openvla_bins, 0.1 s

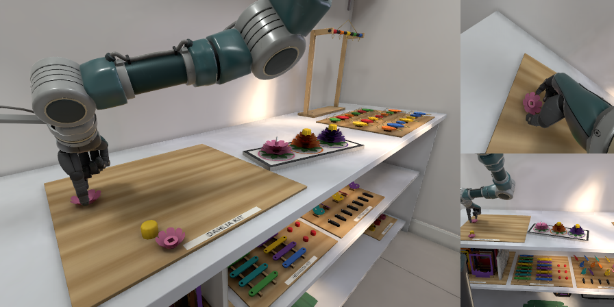R -288 72 470, 2 94 34, -49 -29 82, 33, tips 15 12 125, 15 77 125, 6 44 73, -10 40 65, -21 39 59. Base. Camera 261, -2 -94 -35

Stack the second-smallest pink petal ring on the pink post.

128 129 129 128 128 128 98 128 129 128 128 128 128 128 128 128 128 128 128 128 128 128 128 128 128
